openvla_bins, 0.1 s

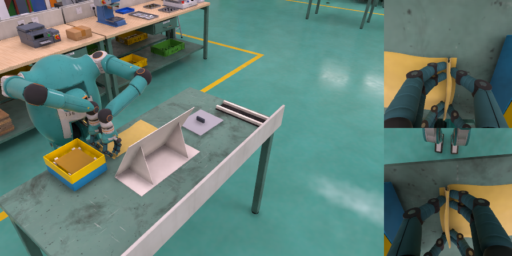R -499 92 1681, 2 82 58, 64 -45 62, 4, tips 0 -13 145, 12 9 146, -12 8 147. L -416 133 1621, 1 82 58, -64 45 -62, 4, tips 0 12 145, 12 -10 147, -12 -9 147. Base. Camera 1052, 0 -82 -57

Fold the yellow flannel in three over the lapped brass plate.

128 128 128 128 128 128 0 128 129 129 128 127 128 128 127 128 128 128 128 128 128 128 0 128 127 128 128 129 128 128 129 128 128 128 128
